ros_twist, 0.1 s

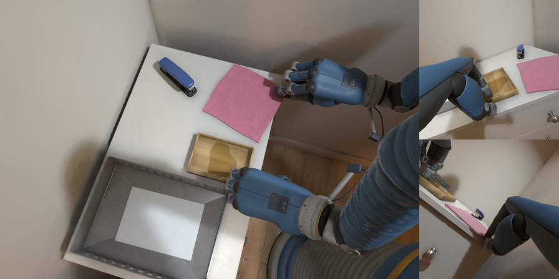R 722 10 16, 56 41 -72, 44 58 68, 0, tips 26 58 198, 30 87 201, 11 70 120, -18 65 107. L 540 258 34, 32 0 -95, -66 -72 -22, 12, tips 27 -47 198, 29 -101 200, 11 -70 120, -18 -64 107. Camera 469 417 817, 27 -15 -95, -49 -87 0

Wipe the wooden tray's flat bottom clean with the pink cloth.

right_twist: {linear: {x: 0.001, y: -0.001, z: 0.014}, angular: {x: 0.00, y: 0.00, z: 0.00}}
right_gripper: {position: 0.000}
right_thumb: {thumb_x: 0.002, thumb_y: 0.019, thumb_z: 0.001}
right_index: {index_x: 0.000, index_y: 0.000, index_z: 0.000}
right_middle: {middle_x: 0.000, middle_y: 0.000, middle_z: 0.000}
right_ring: {ring_x: 0.000, ring_y: 0.000, ring_z: 0.000}
left_twist: {linear: {x: 0.000, y: 0.000, z: 0.000}, angular: {x: 0.00, y: 0.00, z: 0.00}}
left_gripper: {position: 0.012}
left_thumb: {thumb_x: 0.000, thumb_y: 0.000, thumb_z: 0.000}
left_index: {index_x: 0.000, index_y: 0.000, index_z: 0.000}
left_middle: {middle_x: 0.000, middle_y: 0.000, middle_z: 0.000}
left_ring: {ring_x: 0.000, ring_y: 0.000, ring_z: 0.000}
